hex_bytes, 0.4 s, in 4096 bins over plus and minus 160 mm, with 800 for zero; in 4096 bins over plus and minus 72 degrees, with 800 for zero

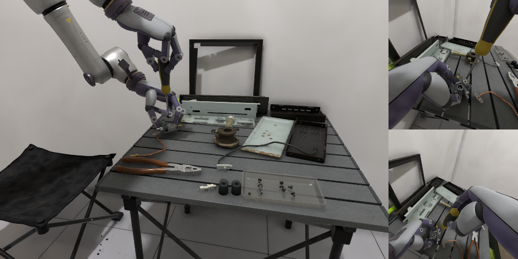R -78 120 660, 8 94 32, 99 -3 -16, 15, tips 13 36 136, 24 70 138, 5 65 137, -11 28 71. L -82 297 710, 19 78 -60, -95 0 -30, 31, tips 17 -29 136, 24 -73 137, 5 -79 137, -11 -28 70. Camera 320, 0 40 91, 100 1 0

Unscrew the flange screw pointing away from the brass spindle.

7E87FD7FD71A7D6C4EFF5800800800800800800800800800800800800800800800800800800DAF80D7F17FE80081D7FA800800800800800800
